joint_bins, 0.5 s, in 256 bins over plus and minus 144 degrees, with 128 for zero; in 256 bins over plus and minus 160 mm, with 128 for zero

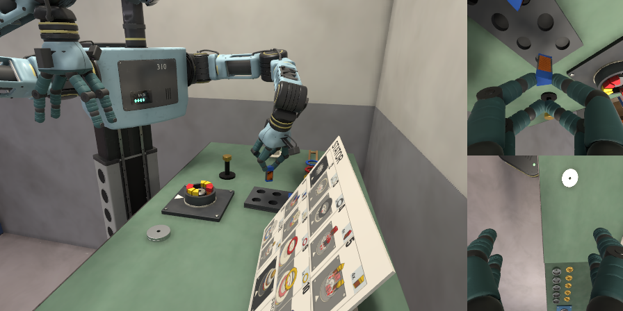R joints 109 77 -75 123 114 -115 23, 342 -304 321, 0 0 -100, 88 47 0, 112, tips 19 -66 131, 19 66 131, -19 66 131, -19 -66 131. L joints 96 27 -104 79 110 -99 124, 456 148 128, -38 12 -92, -30 -96 -1, 13, tips 18 14 131, 19 -16 131, -19 -6 127, -19 5 127. Torso joints 727. Base. Camera 948 -501 451, -65 68 -35, 72 69 0

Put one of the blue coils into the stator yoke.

128 128 128 128 128 128 128 255 128 128 128 128 128 128 128 128 128 128 128 128 130 118 128 140 119 128 107 0 128 128 128 128 128 128 128 128 128 128 128 128 129 128 128 128
